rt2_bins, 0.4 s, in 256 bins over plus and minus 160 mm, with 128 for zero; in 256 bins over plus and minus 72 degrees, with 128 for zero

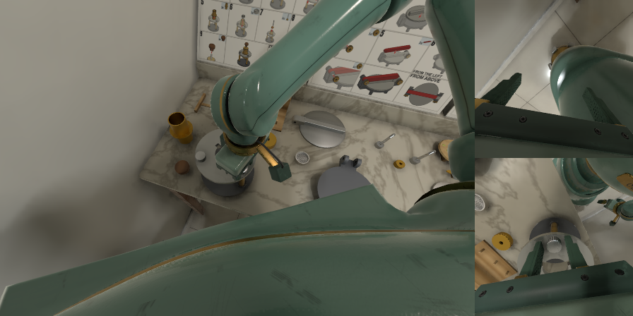R 283 -71 962, 0 -1 -100, -62 78 -1, 38. L 118 235 468, 0 0 -100, 0 -100 0, 110. Base. Head -15 64. Camera 127 -16 1351, 42 -11 -90, -26 -97 0

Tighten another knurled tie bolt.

0 128 128 128 128 128 128 190 128 128 128 128 128 128 0 128 128 128 128 128
